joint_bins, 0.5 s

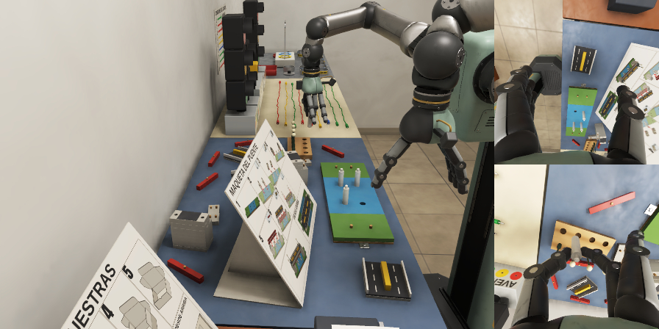R joints 134 72 -132 119 -84 10 27, 420 -408 137, 1 0 -100, -28 96 0, 10, tips 0 -15 145, 23 85 143, 0 12 146, -23 85 143. L joints 8 131 3 131 -68 37 -48, 349 399 267, 0 0 -100, 100 -8 0, 126, tips 0 76 145, 23 -74 147, 0 -74 147, -23 -74 147. Torso joints 632. Base. Camera 676 1082 636, -1 -90 -43, -100 2 -3

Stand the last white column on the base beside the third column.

122 98 143 165 144 140 194 0 128 128 128 128 128 128 128 128 128 128 128 128 128 128 128 128 128 128 128 255 128 128 128 128 128 128 128 128 128 128 128 128 128 128 128 128
